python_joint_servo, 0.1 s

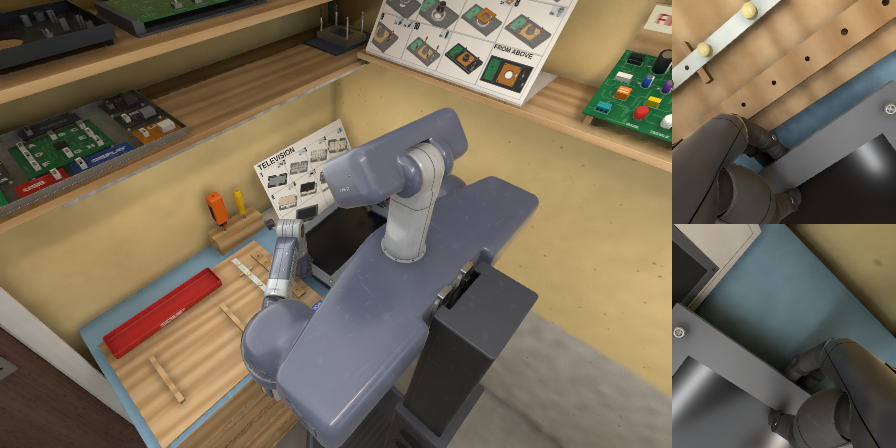R joints 66 62 -71 49 65 -88 65, 467 -478 859, -4 72 -69, 4 -69 -72, 6, tips 15 40 124, 23 63 125, 5 59 125, -10 43 56, -22 42 51. L joints -19 38 -34 69 26 -94 146, 444 -138 859, 5 -72 -70, 5 -69 72, 7, tips 15 -38 124, 23 -61 124, 7 -58 125, -10 -41 57, -22 -41 52. Torso joints 635. Base. Camera -152 334 1828, 49 -49 -72, -72 -70 -1
right.servo_j([1.160, 1.077, -1.246, 0.847, 1.142, -1.531, 1.133])
right.gripper.move(0.006)
right.move_thumb(0.015, 0.040, 0.124)
right.move_index(0.023, 0.063, 0.125)
right.move_middle(0.005, 0.059, 0.125)
right.move_ring(-0.010, 0.043, 0.056)
right.move_little(-0.022, 0.042, 0.051)
left.servo_j([-0.335, 0.664, -0.595, 1.206, 0.450, -1.638, 2.548])
left.gripper.move(0.007)
left.move_thumb(0.015, -0.038, 0.124)
left.move_index(0.023, -0.061, 0.124)
left.move_middle(0.007, -0.058, 0.125)
left.move_ring(-0.010, -0.041, 0.057)
left.move_little(-0.022, -0.041, 0.052)
torso.move(0.635)
base.move(0.000, 0.000, 0.000)

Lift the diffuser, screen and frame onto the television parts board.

right.servo_j([1.169, 1.082, -1.245, 0.871, 1.136, -1.543, 1.145])
right.gripper.move(0.000)
right.move_thumb(0.016, 0.059, 0.116)
right.move_index(0.022, 0.053, 0.122)
right.move_middle(0.005, 0.044, 0.116)
right.move_ring(-0.010, 0.044, 0.056)
right.move_little(-0.021, 0.042, 0.051)
left.servo_j([-0.332, 0.668, -0.593, 1.223, 0.450, -1.659, 2.551])
left.gripper.move(0.000)
left.move_thumb(0.018, -0.059, 0.114)
left.move_index(0.022, -0.051, 0.121)
left.move_middle(0.006, -0.045, 0.119)
left.move_little(-0.022, -0.042, 0.051)
